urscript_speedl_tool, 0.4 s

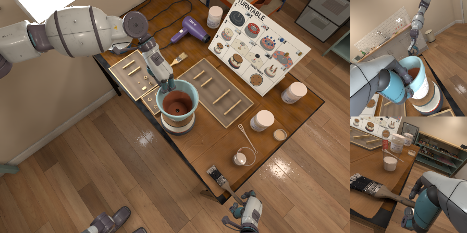R 274 944 -62, -14 97 18, 77 0 63, 14, tips 24 34 133, 26 82 135, 9 55 89. L -54 700 381, 10 99 -10, -69 14 71, 0, tips 22 -48 152, 34 -67 154, 10 -67 154. Base. Camera 1695, -1 94 34, 100 1 0

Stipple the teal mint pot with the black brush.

speedl(in_tool([0.000, 0.000, 0.000, 0.00, 0.00, 0.00]), a=5) # right
rq_move(212) # right
set_thumb([0.000, -0.011, 0.000]) # right
set_index([0.000, 0.011, 0.000]) # right
set_middle([0.000, -0.003, 0.002]) # right
speedl(in_tool([0.000, 0.000, 0.000, 0.00, 0.00, 0.00]), a=5) # left
rq_move(255) # left
set_thumb([0.000, 0.000, 0.000]) # left
set_index([0.000, 0.000, 0.000]) # left
set_middle([0.000, 0.000, 0.000]) # left
set_base([0.000, 0.000, 0.000])
